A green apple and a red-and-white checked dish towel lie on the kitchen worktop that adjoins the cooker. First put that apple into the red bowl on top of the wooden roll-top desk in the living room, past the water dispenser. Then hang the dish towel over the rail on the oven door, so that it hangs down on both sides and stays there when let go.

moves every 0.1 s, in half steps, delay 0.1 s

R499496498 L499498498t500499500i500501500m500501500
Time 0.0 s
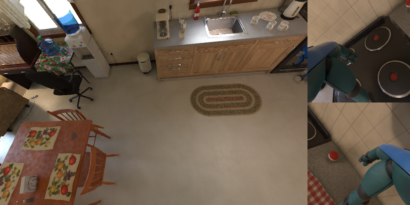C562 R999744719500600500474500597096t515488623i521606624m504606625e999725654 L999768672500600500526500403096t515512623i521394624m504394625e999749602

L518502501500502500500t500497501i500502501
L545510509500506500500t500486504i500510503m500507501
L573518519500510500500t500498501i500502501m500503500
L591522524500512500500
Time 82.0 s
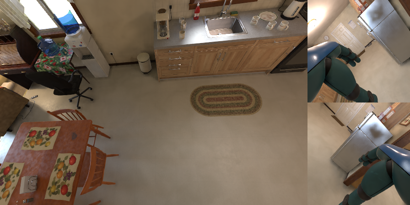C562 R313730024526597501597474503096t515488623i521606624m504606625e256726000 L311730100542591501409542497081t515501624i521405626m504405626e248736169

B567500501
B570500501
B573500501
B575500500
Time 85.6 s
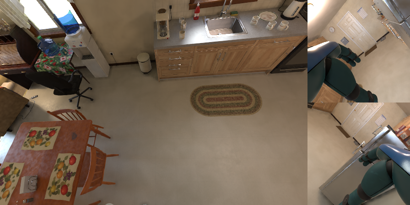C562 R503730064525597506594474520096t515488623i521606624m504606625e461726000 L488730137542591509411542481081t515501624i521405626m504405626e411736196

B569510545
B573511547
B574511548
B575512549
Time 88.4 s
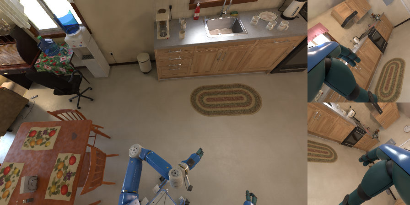C562 R592730214519597518570474566096t515488623i521606624m504606625e596726120 L541731269531591528434542438081t515501624i521405626m504405626e446736277

B532497499
B535497499
B538496498
B542496498
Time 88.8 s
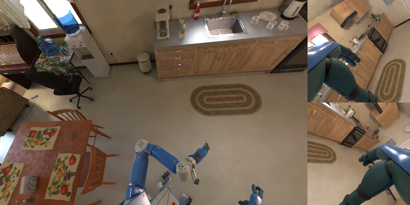C562 R603730222519597518571474566096t515488623i521606624m504606625e607726128 L552730277531591528434542438081t515501624i521405626m504405626e458736286

B545495498
B548495498
B551495498
B554495498
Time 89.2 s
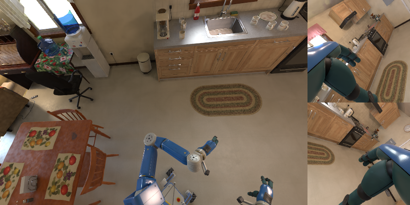C562 R619730233519597517571474565096t515488623i521606624m504606625e623726139 L569731288531591528433542438081t515501624i521405626m504405626e475736298

B557495498
B558495498
B562494498
B565494497
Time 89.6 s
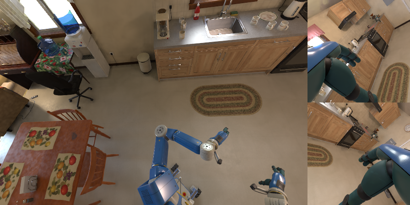C562 R639730246519597517571474565096t515488623i521606624m504606625e642726153 L589731302532591528433542439081t515501624i521405626m504405626e495736313

B567494497
B569493497
B569493497
B573493497
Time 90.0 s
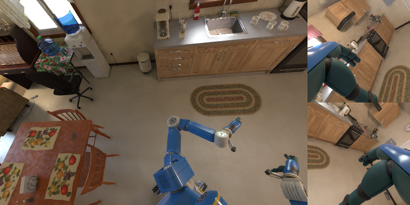C562 R662730262519597517572474564096t515488623i521606624m504606625e665726169 L612731319532591528432542439081t515501624i521405626m504405626e519736330

B575493497
B574493497
B577493497
B577493497
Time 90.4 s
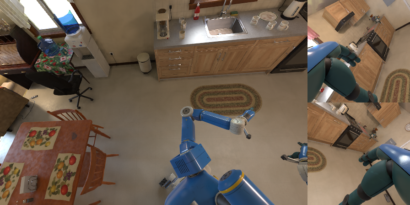C562 R688730279519597517573474564096t515488623i521606624m504606625e690726186 L639731336532591527432542440081t515501624i521405626m504405626e546736349

B578492497
B578492497
B580492497
B578493497
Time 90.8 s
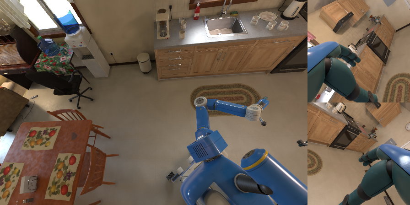C562 R715730297520597517573474563096t515488623i521606624m504606625e717726204 L666731354532591527431542441081t515501624i521405626m504405626e574736368

B580493497
B580492497
B579492497
B577493497
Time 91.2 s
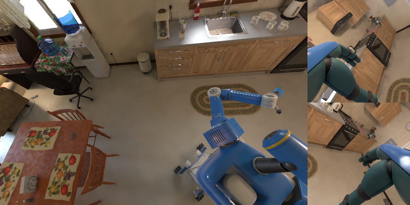C562 R743730315520597517574474562096t515488623i521606624m504606625e744726222 L695731373532591527431542441081t515501624i521405626m504405626e602736387

B579493497
B577492497
B577492497
B575493497
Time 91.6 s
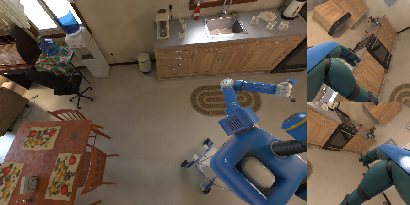C562 R770730332520597517574474562096t515488623i521606624m504606625e771726239 L723730390533591527430542442081t515501624i521405626m504405626e631736406

B572494497
B571493497
B571493497
B569493497
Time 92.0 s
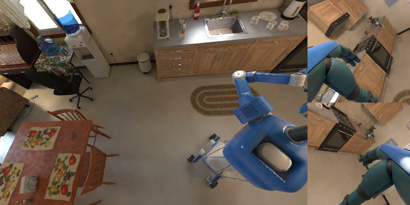C562 R796730348520597516575474561096t515488623i521606624m504606625e795726255 L749731407533591526430542442081t515501624i521405626m504405626e657736422

B567494497
B565494498
B561494498
B559494498
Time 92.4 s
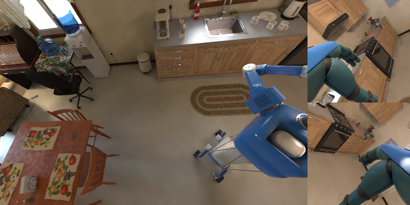C562 R820730363520597516575474561096t515488623i521606624m504606625e818726269 L774731422533591526429542443081t515501624i521405626m504405626e680736438

B556495498
B554495498
B551495498
B548495498
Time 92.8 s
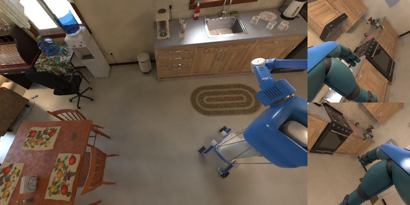C562 R840730374520597516576474560096t515488623i521606624m504606625e837726281 L793731434533591526429542443081t515501624i521405626m504405626e700736450

B545496498
B541496498
B538497498
B535497499
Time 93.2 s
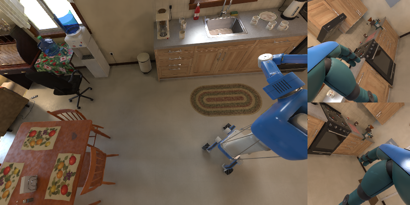C562 R856730384520597516576474560096t515488623i521606624m504606625e851726290 L810731443533591526429542444081t515501624i521405626m504405626e716736460

B531497499
B528497499
B524498499
B520498499
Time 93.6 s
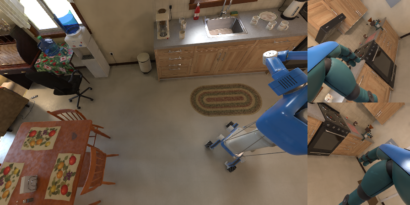C562 R867730390520597516576474559096t515488623i521606624m504606625e861726296 L821731450533591525429542444081t515501624i521405626m504405626e726736466

B517498499
B513499499
B509499500
B505499500
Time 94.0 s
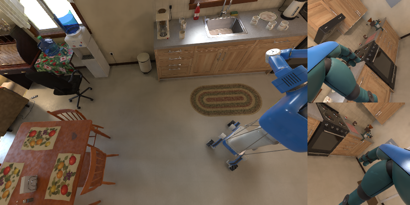C562 R873730393520597516576474559096t515488623i521606624m504606625e866726299 L827731453533591525428542444081t515501624i521405626m504405626e731736469

hold
B502499501
B504496502
B506493504
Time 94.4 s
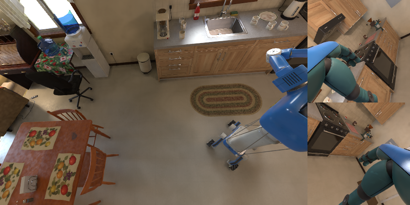C562 R873730394520597516576474559096t515488623i521606624m504606625e868726299 L827730454534591526429542444081t515501624i521405626m504405626e733736470

B509491505
B512488506
B515485508
B516483509
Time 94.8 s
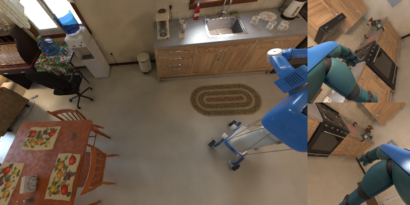C562 R878730396520597516575474561096t515488623i521606624m504606625e875726301 L831731455533591526430542443081t515501624i521405626m504405626e737736468

B519481510
B522479512
B524476513
B526474514
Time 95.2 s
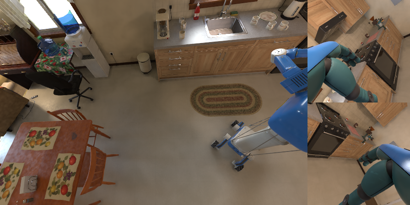C562 R888730398520597517573474563096t515488623i521606624m504606625e888726304 L839730456532591527431542441081t515501624i521405626m504405626e745736467

B529471516
B532469517
B533467518
B535466519
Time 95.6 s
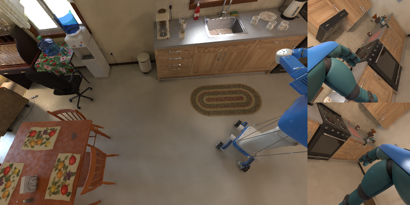C562 R902730404519597518570474566096t515488623i521606624m504606625e908726309 L851731459531591528434542438081t515501624i521405626m504405626e756736465

B537463520
B539462520
B541460522
B543458523
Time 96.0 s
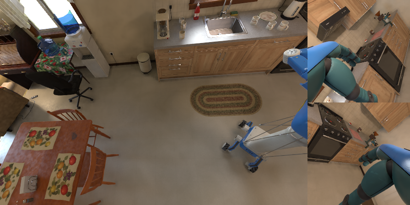C562 R920730411518597519566474570096t515488623i521606624m504606625e931726317 L865730463529591530438542434081t515501624i521405626m504405626e771736464

B545456524
B547455525
B548454526
B549452526
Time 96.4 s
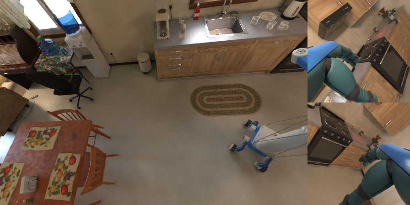C562 R940730421516597520561474575096t515488623i521606624m504606625e959726329 L882731469527591532443542430081t515501624i521405626m504405626e788736463

B551450527
B552450527
B553449528
B554448529
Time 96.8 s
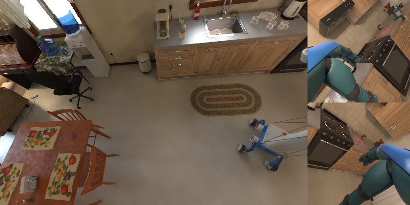C562 R962730434515597521555474579096t515488623i521606624m504606625e989726343 L901730477525591534448542425081t515501624i521405626m504405626e808736464

B555447529
B555447529
B556446530
B556446530
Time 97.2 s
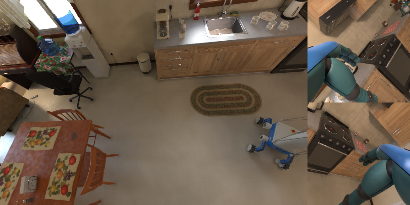C562 R985730450513597522548474584096t515488623i521606624m504606625e999726362 L920731488521591536455542421081t515501624i521405626m504405626e829736467

B557445530
B558445530
B558444531
B557445531
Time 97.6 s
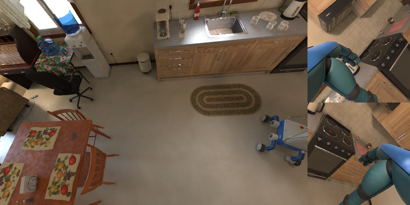C562 R999730468511597523541474588096t515488623i521606624m504606625e999726384 L939730500518591538462542418081t515501624i521405626m504405626e849736472

B558444531
B557445530
B558445530
B558445531
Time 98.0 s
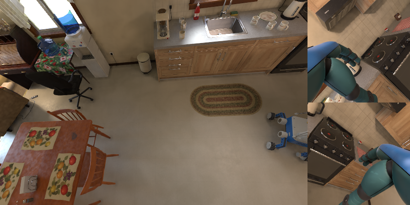C562 R999730489509597524533474591096t515488623i521606624m504606625e999726408 L957731515515591540470542415081t515501624i521405626m504405626e870736478

B557445530
B554447529
B555447529
B554448529
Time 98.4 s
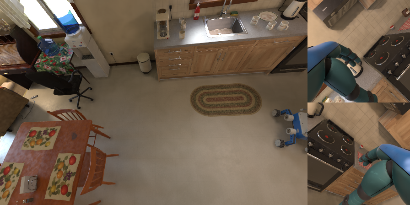C562 R999730511506597525525474593096t515488623i521606624m504606625e999726435 L973731530511591541477542412081t515501624i521405626m504405626e890736486

B552450528
B551451527
B550452526
B549452526
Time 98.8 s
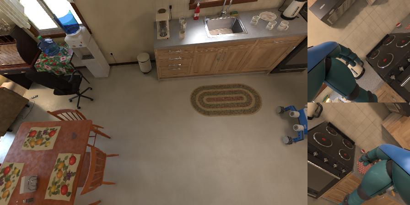C562 R999730532504597525517474595096t515488623i521606624m504606625e999726461 L987731546508591541484542411081t515501624i521405626m504405626e907736495

B548454526
B546455525
B544457523
B542458522
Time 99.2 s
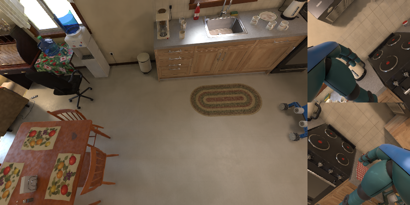C562 R999730553503597526510474596096t515488623i521606624m504606625e999726486 L998731561505591542491542410081t515501624i521405626m504405626e922736504

B541460522
B539462521
B537465520
B535466519
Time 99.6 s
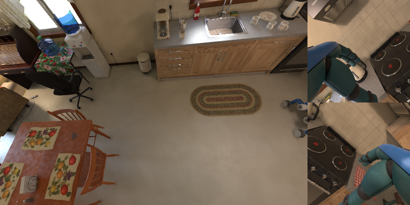C562 R999730571501597526504474597096t515488623i521606624m504606625e999726508 L999731575502591542497542409081t515501624i521405626m504405626e934736513

B532468517
B531470516
B528473515
B526474514
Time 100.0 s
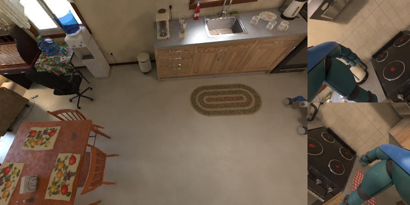C562 R999730586500597526499474597096t515488623i521606624m504606625e999726526 L999731586500591542501542409081t515501624i521405626m504405626e943736521

B523476513
B521479512
B519481510
B516484508
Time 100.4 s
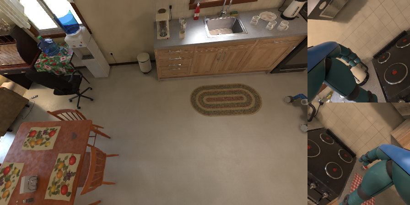C562 R999730597499597526495474597096t515488623i521606624m504606625e999726539 L999731594498591542504542409081t515501624i521405626m504405626e950736526

B514486508
B512489506
B509491505
B506494503
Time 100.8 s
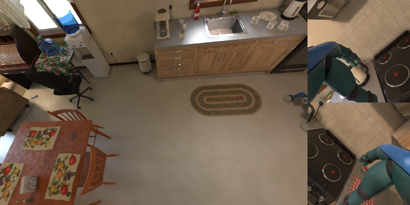C562 R999730604498597526493474596096t515488623i521606624m504606625e999726546 L999731599497591542506542410081t515501624i521405626m504405626e953736529

B503496502
hold
hold
hold
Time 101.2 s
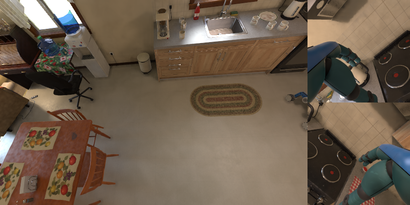C562 R999730605498597526493474596096t515488623i521606624m504606625e999726547 L999731600497591542507542410081t515501624i521405626m504405626e954736530

hold
hold
hold
hold
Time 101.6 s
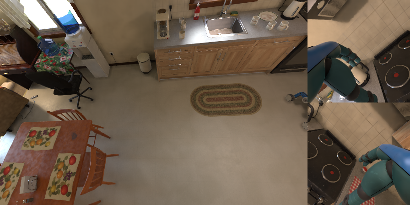C562 R999730605498597526493474596096t515488623i521606624m504606625e999726547 L999731600497591542507542410081t515501624i521405626m504405626e954736530

hold
B501499500
B504493499
B510483498
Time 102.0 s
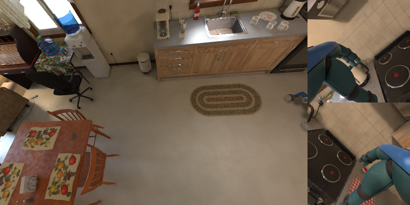C562 R999730605498597526493474596096t515488623i521606624m504606625e999726548 L999730600498591542507542410081t515501624i521405626m504405626e955736531

B517471497
B524462495
B529454494
B532448494
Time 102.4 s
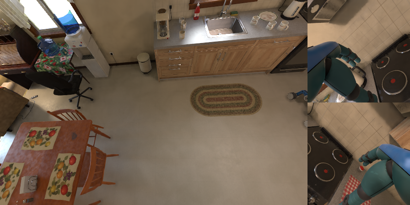C562 R999730615499597526494474596096t515488623i521606624m504606625e999726556 L999731611499591542506542410081t515501624i521405626m504405626e971736543

B534444493
B535442493
B534445493
B532449493
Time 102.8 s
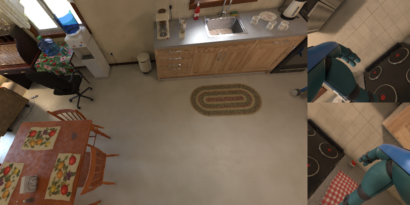C562 R999730631499597526496474597096t515488623i521606624m504606625e999726570 L999731628499591542504542409081t515501624i521405626m504405626e994736560

B530453494
B524461495
B519470496
B512480497
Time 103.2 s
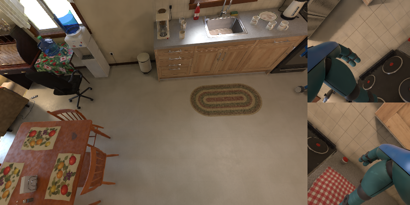C562 R999731642499597525498475597096t515488623i521606624m504606625e999726580 L999731640499591542502542409081t515501624i521405626m504405626e999736572

hold
hold
hold
hold
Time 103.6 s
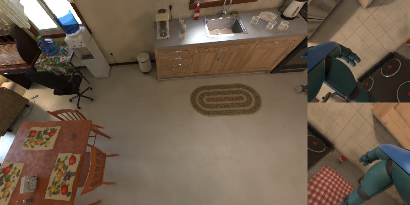C562 R999730642499597526498474597096t515488623i521606624m504606625e999726581 L999730641499591542502542409081t515501624i521405626m504405626e999736573

hold
hold
hold
hold
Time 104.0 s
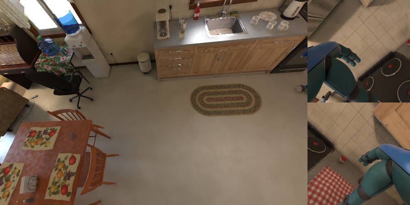C562 R999730642500597526498474597096t515488623i521606624m504606625e999726580 L999731641500591542502542409081t515501624i521405626m504405626e999736574

hold
hold
hold
R497502499 L497502499
